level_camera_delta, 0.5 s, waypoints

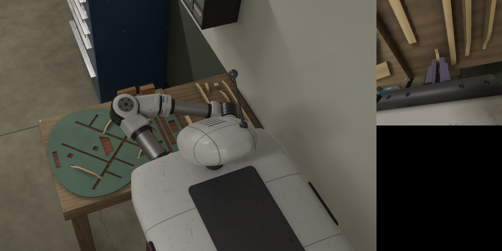R 224 1394 983, 0 100 0, 92 0 38, 6. Base. Camera 1404, 6 78 62, 100 -7 0

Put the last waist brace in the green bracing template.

R463452512500491500494 B500500500
